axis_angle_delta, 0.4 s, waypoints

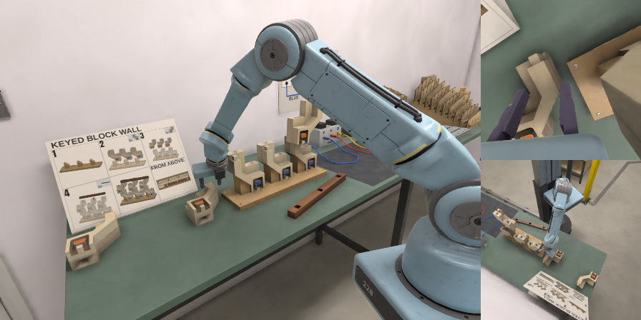R 450 -488 78, 5 -40 -92, -99 -12 0, 47. Camera 479 292 455, -13 -92 -37, -98 17 -8

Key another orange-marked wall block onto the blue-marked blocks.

position: 0.2 -1.0 -2.3; rotation: -0.25 -0.14 0.96 1.8
